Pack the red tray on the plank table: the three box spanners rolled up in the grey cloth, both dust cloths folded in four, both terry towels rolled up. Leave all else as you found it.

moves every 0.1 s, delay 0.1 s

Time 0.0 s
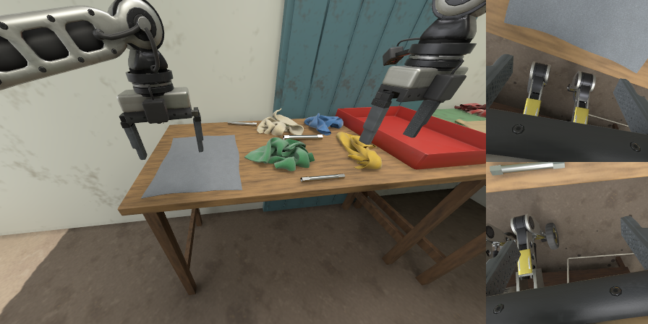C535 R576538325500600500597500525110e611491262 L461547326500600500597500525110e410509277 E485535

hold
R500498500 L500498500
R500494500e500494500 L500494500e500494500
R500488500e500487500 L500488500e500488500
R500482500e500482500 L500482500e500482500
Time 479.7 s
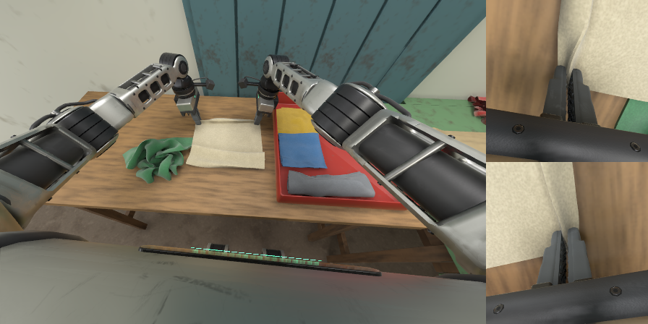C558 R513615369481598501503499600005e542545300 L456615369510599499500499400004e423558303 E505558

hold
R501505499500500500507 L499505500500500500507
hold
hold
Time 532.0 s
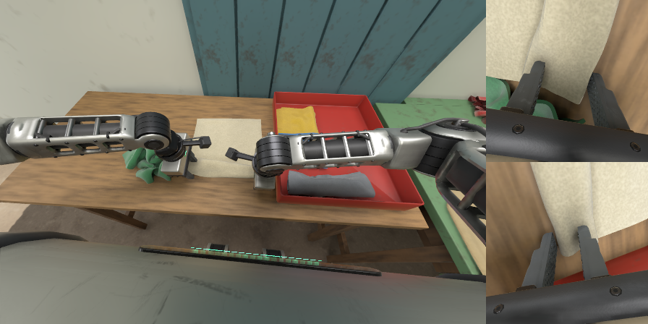C558 R512614309497595530507471595020e586554291 L458614315508598516494517402043e387544284 E505558

R500501497500500500495 L499501494504500500495
R500501497 L499502493504500500500
R500501497499500500495 L499502493504500500495
R499501497 L500502492503500499500
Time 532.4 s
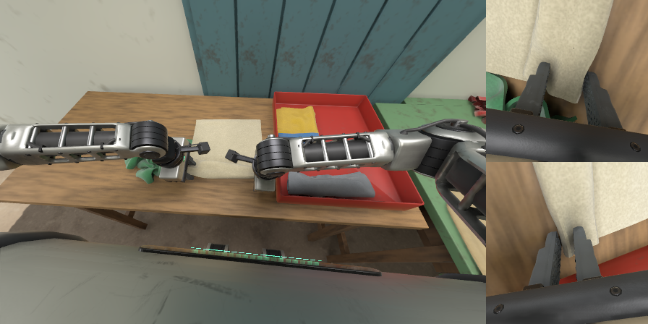C558 R512614308497595530507470595011e586555290 L458614313508597523494523403032e386545282 E505558

R499501497500500500497 L500502493503500499495
L500502494
L500502496500500500495
hold
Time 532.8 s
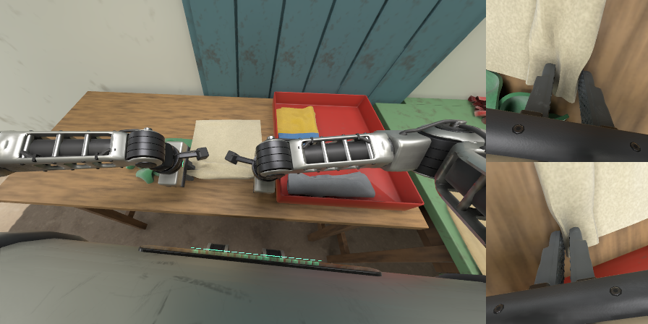C558 R512614307497595530507470595008e585555290 L458614311509596527494527404021e385545280 E505558

L500501500500500500495
hold
R500501500499500500497 L500501501500500500495
hold
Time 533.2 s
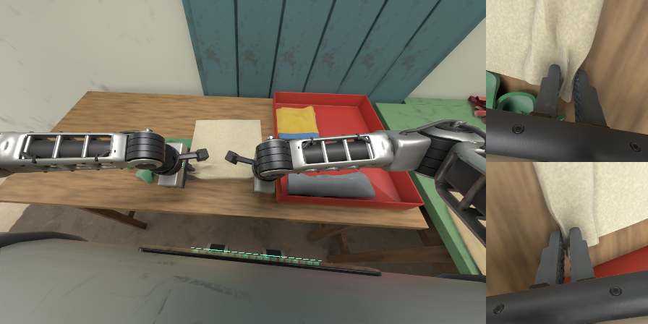C558 R512614307497595530507470595008e585555290 L458614311509596527494528404016e385545280 E505558

L500501500500500500496
hold
L499501501499499500497
R500502499
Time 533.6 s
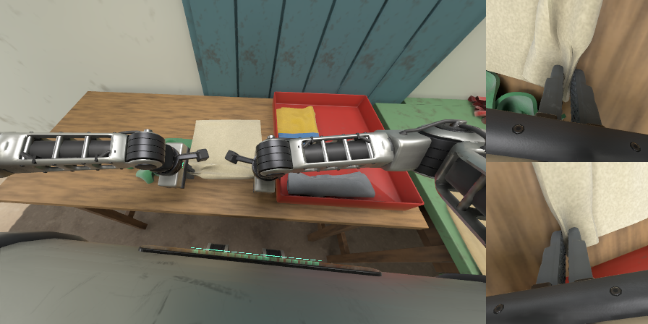C558 R512614307497595530507471595005e585555290 L458614310509596527494528404009e385545280 E505558

L500501501500500500500
hold
hold
R500496501493499500500 L498496502493500500500
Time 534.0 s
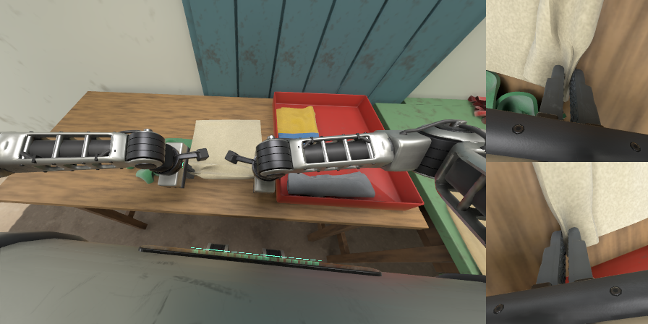C558 R512614307497595530507470595005e585555290 L458614311509596527495527404009e385545280 E505558

R500490503485499501500 L497490503485500500500
R500487506482500501500 L496487506482501500497
R500487509482500501500 L497486508483501500500
R500488511483499501500 L497487510483501501500
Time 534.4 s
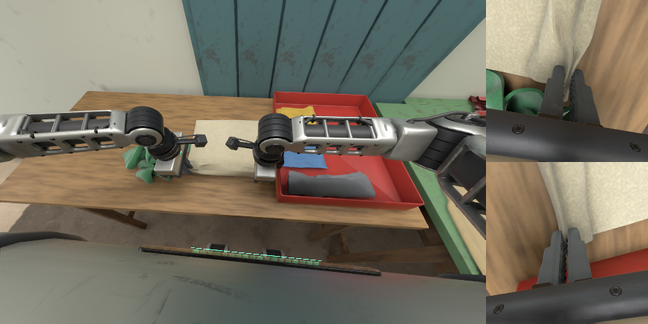C558 R512610309496599510507490599005e586552292 L457610312509599507494508401007e385542282 E505558

R501490513483499501500 L497490511483501501500
R502493514482500501500 L498493513483500501500
R502495515482500501500 L499495514483500501500
R502497516483500501500 L500497514482501502500
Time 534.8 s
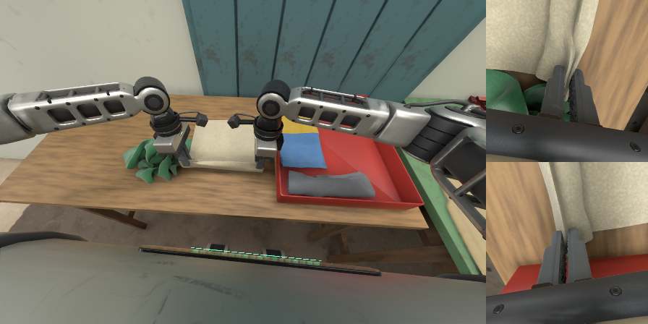C558 R512606314493598484506516598005e583550294 L457606317508598483493483402007e390541289 E505558

R503500516483499500500 L500499514482501502500e524501522
R502503515483499500500 L500502513483501502500
R502505514483499500500 L500504512483501501500
R502506512483500501500 L500506510483501501500
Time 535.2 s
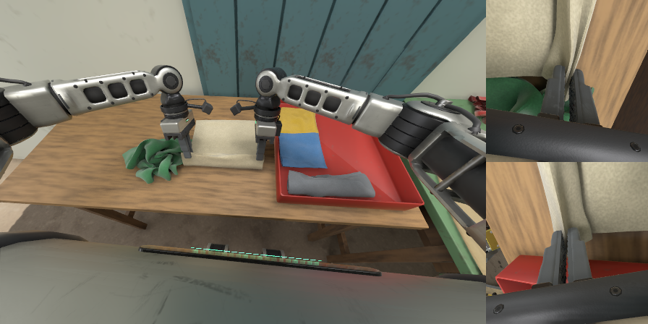C558 R512606321492591460504541591004e574550297 L457606323506591458492459409007e400542297 E505558

R501508509483500501500 L500508508483501501500
R501509506484499500500 L499509505484500502500
R501510504485499500500 L499509503485500502500
R501507502490500500500 L499506502490501501500
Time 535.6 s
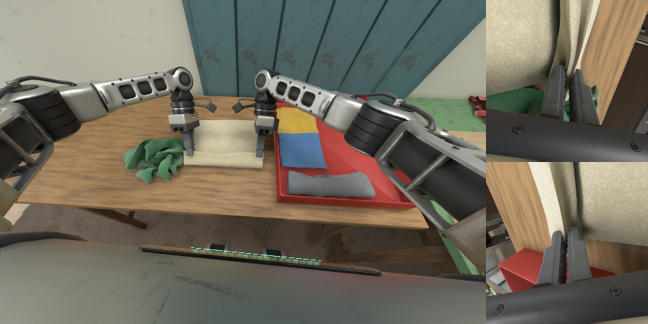C558 R512609324491578438503562578004e559551299 L457609326504578437492438422007e412546304 E505558

hold
R502501500499500499500
hold
L499501500
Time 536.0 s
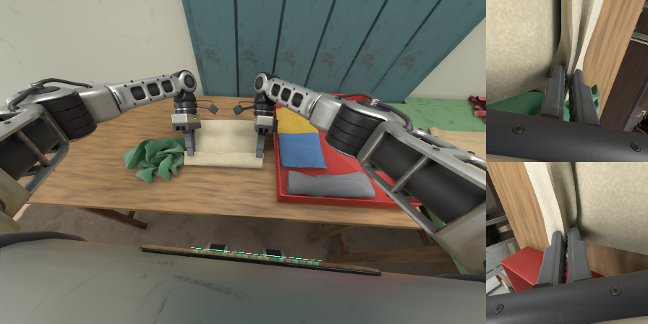C558 R513610324491574433503567574004e550551299 L457610326504574433492433426007e417548305 E505558

R501500500500500500519 L499501500500500501517
hold
L500500500
hold
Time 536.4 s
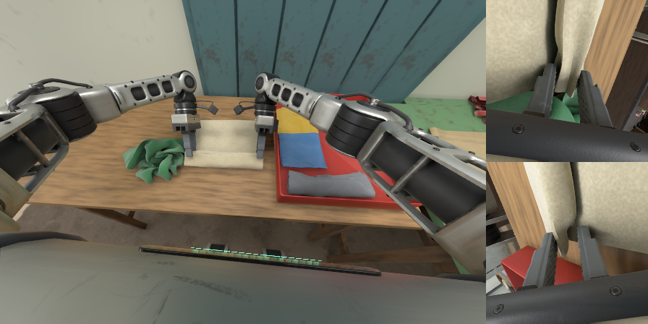C558 R513610324491574433503567574023e550551299 L457610326503574433492433426024e417548305 E505558

hold
hold
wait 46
R500496505507500500505 L500494507507499499504
R500491510514500501508 L501488515514498499508
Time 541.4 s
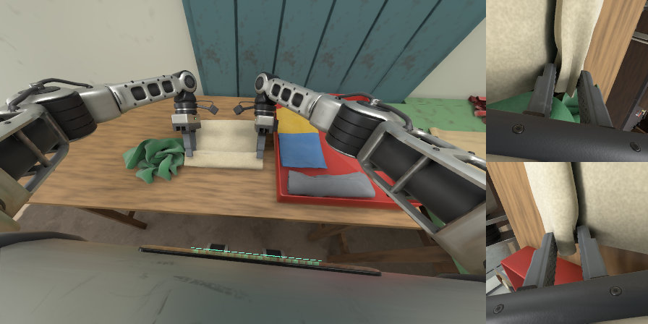C558 R513610324491574433503567574023e550551299 L457610326503574433492433426024e418548305 E505558

R500489513517500501500e534489502 L501486520517498499500
R499490514517500501504 L500488521517498499505
R499491516517500502500 L499490522518498498500
R499491517517501502504 L499491523518498498504e486487496
